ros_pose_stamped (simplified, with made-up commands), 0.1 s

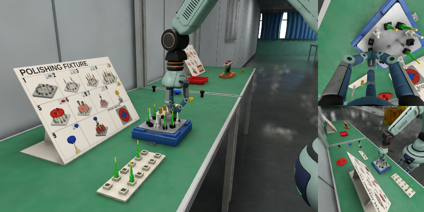R 458 -136 85, -1 -2 -100, 97 25 -1, 2, tips 0 -9 147, 8 5 146, -8 4 146. Base. Camera 174 649 347, 39 -88 -29, -91 -41 0
pose: {position: {x: 0.4580, y: -0.1361, z: 0.0847}, orientation: {x: 0.614, y: 0.789, z: -0.008, w: 0.003}}
gripper: {position: 0.0022}
thumb: {thumb_x: 0.0000, thumb_y: -0.0090, thumb_z: 0.1466}
index: {index_x: 0.0082, index_y: 0.0047, index_z: 0.1463}
middle: {middle_x: -0.0076, middle_y: 0.0043, middle_z: 0.1465}
base: {forward: 0.0000, left: 0.0000, turn_left: 0.000}

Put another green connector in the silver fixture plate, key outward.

pose: {position: {x: 0.4581, y: -0.1361, z: 0.0809}, orientation: {x: 0.614, y: 0.789, z: -0.008, w: 0.003}}
gripper: {position: 0.0000}
thumb: {thumb_x: 0.0000, thumb_y: -0.0065, thumb_z: 0.1453}
index: {index_x: 0.0045, index_y: 0.0026, index_z: 0.1442}
middle: {middle_x: -0.0038, middle_y: 0.0022, middle_z: 0.1442}
